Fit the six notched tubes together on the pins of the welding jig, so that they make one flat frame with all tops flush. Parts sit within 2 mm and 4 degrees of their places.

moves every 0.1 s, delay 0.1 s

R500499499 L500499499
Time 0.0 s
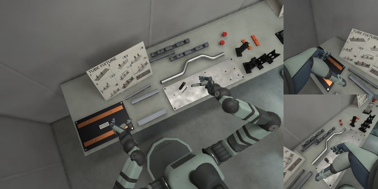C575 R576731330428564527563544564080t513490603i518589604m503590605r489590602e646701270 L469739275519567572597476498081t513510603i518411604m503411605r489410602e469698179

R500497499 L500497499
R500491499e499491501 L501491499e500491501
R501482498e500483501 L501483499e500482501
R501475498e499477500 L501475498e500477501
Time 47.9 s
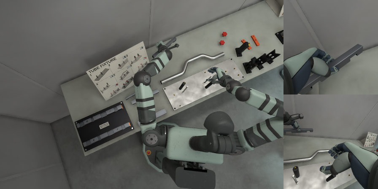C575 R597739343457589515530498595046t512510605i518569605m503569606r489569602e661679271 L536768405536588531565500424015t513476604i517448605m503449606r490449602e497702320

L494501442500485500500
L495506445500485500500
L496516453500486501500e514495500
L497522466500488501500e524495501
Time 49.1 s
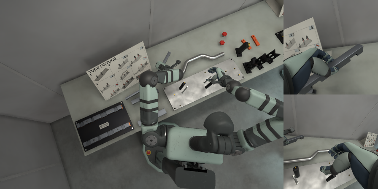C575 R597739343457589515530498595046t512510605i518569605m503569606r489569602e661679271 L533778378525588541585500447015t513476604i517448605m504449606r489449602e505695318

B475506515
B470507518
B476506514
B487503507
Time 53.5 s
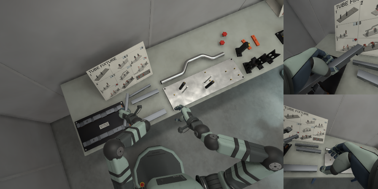C575 R546739284455589504505498600046t512510605i518569605m503569606r489569602e626680231 L468781296503588547600501493015t513477605i517449605m503450605r490450602e469694237

L481508482500481500500e514501504
L481509482500482500500e514503505
L483510484500483501500e514505505
L485510486500484501500t500482494i500508497m500510495r500503499e513506505
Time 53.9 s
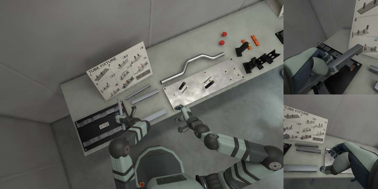C575 R546739284455589504505498600046t512510605i518569605m503569606r489569602e626679232 L460786289490588546598501519015t513477605i517449605m503450605r490450602e475694239

L489510489499487500500e511508506
L493509493499490500500e509508506
L496508496500494500500e506509505
L498507497500497500500
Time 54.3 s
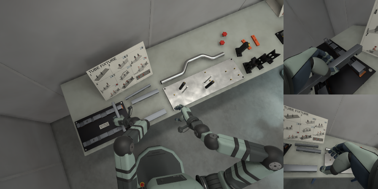C575 R546739284455589504505498600046t512510605i518569605m503569606r489569602e626679232 L457790286483588543594501534015t513477605i517449605m502450605r490451602e478697241

hold
L500500499
hold
hold
L500502498501501499500
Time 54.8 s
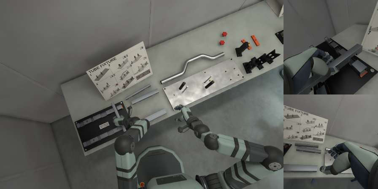C575 R546739284455589504505498600046t512510605i518569605m503569606r489569602e626680231 L457791286483589543594501535015t513477605i517449605m502450605r490451602e478698242

L500505498501502499500
L499507498501502499500
L499506498501502499500
L500505498
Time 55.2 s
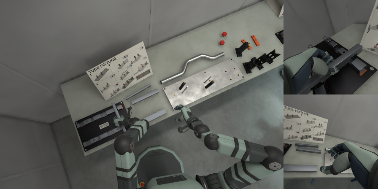C575 R546739284455589504505498600046t512510605i518569605m503569606r489569602e626680231 L457794286485588544594500533015t513477605i517449605m502450605r490451602e477700242

L500503498
L500504499
L500506499
L500507499
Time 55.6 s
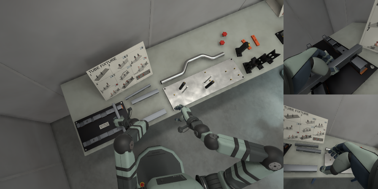C575 R546739284455589504505498600046t512510605i518569605m503569606r489569602e626680231 L457797286485588545595499532015t513477605i517449605m502450605r490451602e477702243

L499507498
L499506498
L500505498
hold
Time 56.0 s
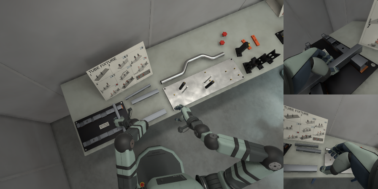C575 R546739284455589504505498600046t512510605i518569605m503569606r489569602e626680231 L457800286485588545595499532015t513477605i517449605m502450605r490451602e478704244

L500500499
hold
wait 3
L499498498
hold
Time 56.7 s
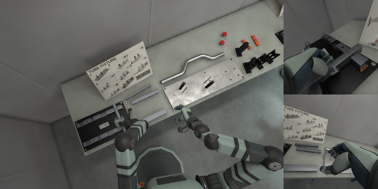C575 R546739284455589504505498600046t512510605i518569605m503569606r489569602e626680231 L457801286485588545595499532015t513477605i517449605m502450605r490451602e478704244

hold
hold
L500501498
L500504498
L500505499
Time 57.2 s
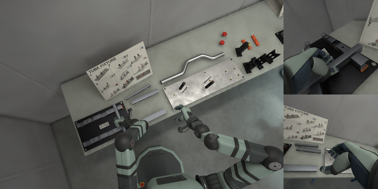C575 R546739284455589504505498600046t512510605i518569605m503569606r489569602e626680231 L457801286485588545595499532015t513477605i517449605m502450605r490451602e478705244

L500505499t499485495i500505498m501507496r500501500
Lt500495499i500502500m501502499
Lt500501500i500499500m500499500r500499500
hold
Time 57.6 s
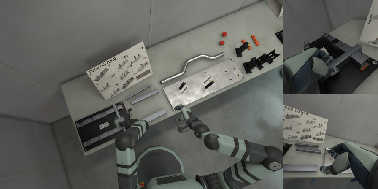C575 R546739284455589504505498600046t512510605i518569605m503569606r489569602e626680231 L457803286485588545595499532018t513479605i518448605m502449605r490450602e478706245

Lt500501500i500499500m500499500r500499500
Li500499500m500499500r500498500
Lt500503500i500497500m500497500r500497500
Lt500505500i500493500m500492500r500492500
Lt500507499i500490500m500489500r500492500
Lt500504499m501491500r500491500
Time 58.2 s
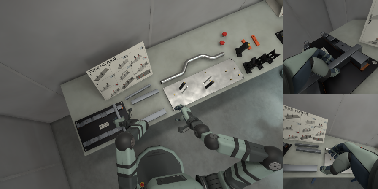C575 R546739284455589504505498600046t512510605i518569605m503569606r489569602e626680231 L457803286485588545595499532030t513483605i518441605m502441605r490443602e478706245

Li500496500r500493500
hold
hold
hold
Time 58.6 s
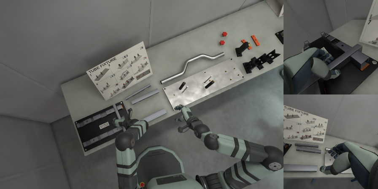C575 R546739284455589504505498600046t512510605i518569605m503569606r489569602e626680231 L457803286485588545595499532036t513485604i518437605m503436605r490436602e478706245

L499498499i500499500
L499491499t500504500i500496500m500496500r500496500
L500482499500501500500t500507500i500492500m500493500r500493500
L505476498500506500500t500509500i500491500m500491500r500491500
L510475498500512500500
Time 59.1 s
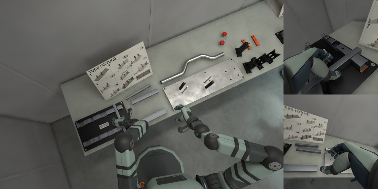C575 R546739284455589504505498600046t512510605i518569605m503569606r489569602e626680231 L457797286487588545596499529049t513491604i518430605m503430605r490430602e477701242

L517481499500516500500
L523488500500518500500
L526493500500518500500
L526496500499518500500
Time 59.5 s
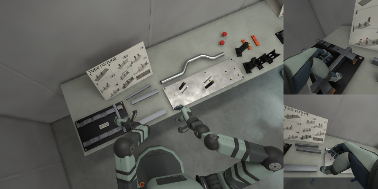C575 R546739284455589504505498600046t512510605i518569605m503569606r489569602e626680231 L467791286498588547600500504055t513495604i518427605m503427605r490427602e479694239

L526497500499519500500
L526498500500519500500
L526499500500518500500
L527499500500518500500
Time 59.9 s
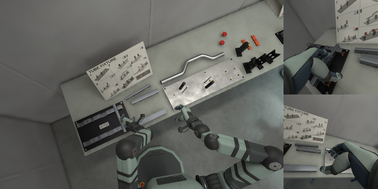C575 R546739284455589504505498600046t512510605i518569605m503569606r489569602e626680232 L478790287510589545597500477055t513495604i518427605m503427605r490427602e482691237

L526499501500519500500
L526499501500519500500
L526500500500518500500
L527500500500518500500
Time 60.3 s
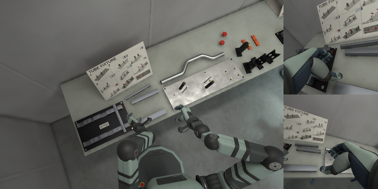C575 R546739284455589504505498600046t512510605i518569605m503569606r489569602e626680232 L490790288522589541588501452055t513495604i518427605m503427605r490427602e483689236

L527500500499518500500
L526500501499519501500
L526501501500519501500
L526502501500518500500
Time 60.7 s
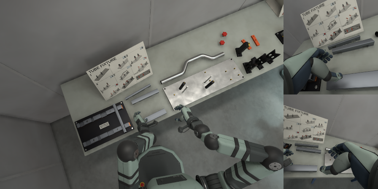C575 R546739284455589504505498600046t512510605i518569605m503569606r489569602e626680232 L502790288530590533571502430055t513495604i518427605m503427605r490427602e483689236

L526504500500518500500
L525506501500518500500
L521510501500517500500
L517512501500516500500
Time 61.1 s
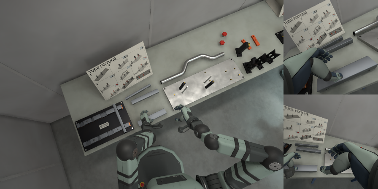C575 R546739284455589504505498600046t512510605i518569605m503569606r489569602e626680232 L513793289537590524551502414055t513495604i518427605m503427605r490427602e481691238

L510512499500512500500
L504508499500507500500
L500504499500503500500
hold
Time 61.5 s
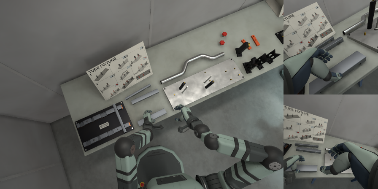C575 R546739284455589504505498600046t512510605i518569605m503569606r489569602e626680231 L516797289539590519540502408055t513495604i518427605m503427605r490427602e479694239

hold
hold
L500506498
L501514498499500499500
L500521498
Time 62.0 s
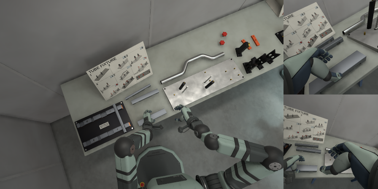C575 R546739284455589504505498600046t512510605i518569605m503569606r489569602e626680231 L516799289539590519540502408055t513495604i518427605m503427605r490427602e479697241

L500523498t500497500i500502500m500502500r500501500
L500518498t500493500i500505500m500505500r500505500
L500512498i500505500
L499505499t500494500i500505500m500505500r500505500
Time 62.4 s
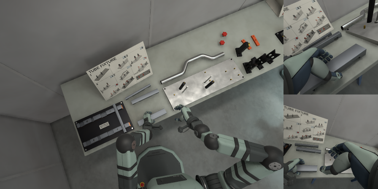C575 R546739285455589504505498600046t512510605i518569605m503569606r489569602e626680231 L516808288540590518540500408048t513491604i518430605m503430605r490429602e480703244

Lt500496500i500505500m500505500r500505500
Lt500496500i500505500m500505500r500505500
Lt500497500i500505500m500505500r500505500
Lt500500501i500500501m500505500r500505500
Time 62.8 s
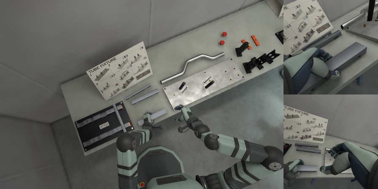C575 R546739284455589504505498600046t512510605i518569605m503569606r489569602e626680231 L516808288540590518540501408039t513486604i518435605m503435605r490435602e480703244

Lt500497500i500502500m500501500r500505500
Lt501488498i500506499m500502499r500502499
Lt501479495i500511497m500504498r500503499
Lt501478495i500511498m500506498
Lt501478494i500513497m500508498
L500498499
L500490499t501479495
